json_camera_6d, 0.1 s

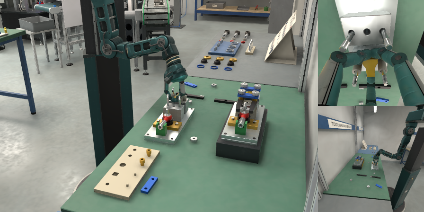R 72 -30 1474, 2 89 45, -59 -35 73, 31, tips 0 -7 149, 6 3 152, -50 29 152. Base. Camera 699, -2 -90 -43
{"arm": {"position": [0.072, -0.030, 1.474], "rotation": [-0.806, 0.282, -0.520, -0.591, -0.350, 0.727], "gripper": 0.031, "thumb": [0.000, -0.007, 0.149], "index": [0.006, 0.003, 0.152], "middle": [-0.050, 0.029, 0.152]}, "base": [0.000, 0.000, 0.000]}

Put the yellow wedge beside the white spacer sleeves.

{"arm": {"position": [0.072, -0.030, 1.474], "rotation": [-0.806, 0.281, -0.521, -0.592, -0.350, 0.726], "gripper": 0.018, "thumb": [0.000, -0.007, 0.148], "index": [0.005, 0.004, 0.151], "middle": [-0.049, 0.027, 0.152]}, "base": [0.000, 0.000, -0.001]}
